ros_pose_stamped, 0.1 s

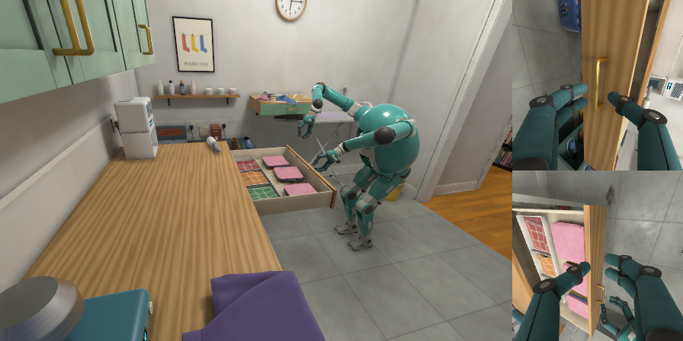R 567 -132 942, 43 10 -90, -90 -7 -43, 20, tips 0 -19 146, 12 18 147, -12 18 146. L 573 123 819, 85 -1 -53, 53 -1 85, 28, tips 0 23 145, 12 -22 146, -12 -22 146. Base. Camera 1302 1294 1433, -25 -86 -44, -97 26 3
right_pose: {position: {x: 0.5670, y: -0.1319, z: 0.9420}, orientation: {x: -0.722, y: 0.655, z: -0.126, w: 0.185}}
right_gripper: {position: 0.0203}
right_thumb: {thumb_x: 0.0000, thumb_y: -0.0192, thumb_z: 0.1457}
right_index: {index_x: 0.0115, index_y: 0.0185, index_z: 0.1469}
right_middle: {middle_x: -0.0115, middle_y: 0.0180, middle_z: 0.1464}
left_pose: {position: {x: 0.5726, y: 0.1226, z: 0.8192}, orientation: {x: 0.621, y: 0.615, z: 0.343, w: 0.344}}
left_gripper: {position: 0.0284}
left_thumb: {thumb_x: 0.0000, thumb_y: 0.0233, thumb_z: 0.1452}
left_index: {index_x: 0.0115, index_y: -0.0225, index_z: 0.1465}
left_middle: {middle_x: -0.0115, middle_y: -0.0221, middle_z: 0.1463}
base: {forward: 0.0000, left: 0.0000, turn_left: 0.000}

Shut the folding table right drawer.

right_pose: {position: {x: 0.5672, y: -0.1320, z: 0.9419}, orientation: {x: -0.722, y: 0.655, z: -0.126, w: 0.186}}
right_gripper: {position: 0.0209}
right_thumb: {thumb_x: 0.0000, thumb_y: -0.0193, thumb_z: 0.1457}
right_index: {index_x: 0.0115, index_y: 0.0185, index_z: 0.1471}
right_middle: {middle_x: -0.0115, middle_y: 0.0183, middle_z: 0.1465}
left_pose: {position: {x: 0.5755, y: 0.1219, z: 0.8172}, orientation: {x: 0.622, y: 0.615, z: 0.343, w: 0.343}}
left_thumb: {thumb_x: 0.0000, thumb_y: 0.0234, thumb_z: 0.1452}
left_index: {index_x: 0.0115, index_y: -0.0222, index_z: 0.1464}
left_middle: {middle_x: -0.0115, middle_y: -0.0222, middle_z: 0.1463}
base: {forward: 0.0001, left: 0.0000, turn_left: 0.000}
